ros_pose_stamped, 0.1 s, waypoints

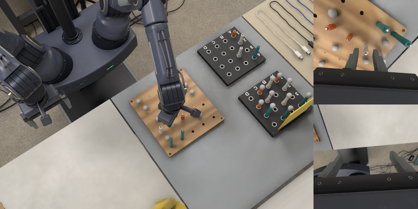R 384 -225 1060, 0 0 -100, 0 -100 0, 110. L 560 115 881, 0 0 -100, 43 -90 0, 32. Base. Camera 939 -141 2063, -36 19 -92, 56 83 -5
right_pose: {position: {x: 0.3842, y: -0.2254, z: 1.0596}, orientation: {x: -1.000, y: 0.000, z: 0.001, w: 0.000}}
right_gripper: {position: 0.1100}
left_pose: {position: {x: 0.5597, y: 0.1146, z: 0.8811}, orientation: {x: -0.975, y: -0.221, z: 0.002, w: 0.001}}
left_gripper: {position: 0.0320}
base: {forward: 0.0000, left: 0.0000, turn_left: 0.000}

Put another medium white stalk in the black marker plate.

right_pose: {position: {x: 0.3846, y: -0.2252, z: 1.0595}, orientation: {x: -1.000, y: 0.000, z: 0.001, w: 0.000}}
left_pose: {position: {x: 0.5594, y: 0.1159, z: 0.8546}, orientation: {x: -0.976, y: -0.220, z: 0.001, w: 0.003}}
